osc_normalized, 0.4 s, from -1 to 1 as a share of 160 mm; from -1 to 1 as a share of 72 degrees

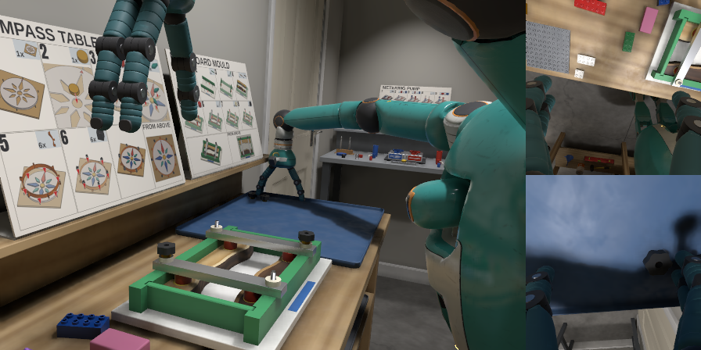R 505 -637 899, 0 0 -100, 98 -21 0, 126, tips 0 -75 146, 12 74 146, -12 74 146. L 470 337 1199, 0 0 -100, 0 -100 0, 126, tips 0 75 145, 12 -74 147, -12 -74 147. Base. Camera 298 702 1218, 19 -96 -19, -98 -20 5

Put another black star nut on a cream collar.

[0.000, 0.000, -0.035, 0.000, 0.000, 0.000, -1.00, 0.000, 0.000, 0.000, 0.000, 0.000, 0.000, 0.000, 0.000, 0.000, 0.000, 0.000, 0.000, 0.000, 0.000, 0.000, -1.00, 0.000, 0.000, 0.000, 0.000, 0.000, 0.000, 0.000, 0.000, 0.000, 0.000, 0.000, 0.000]
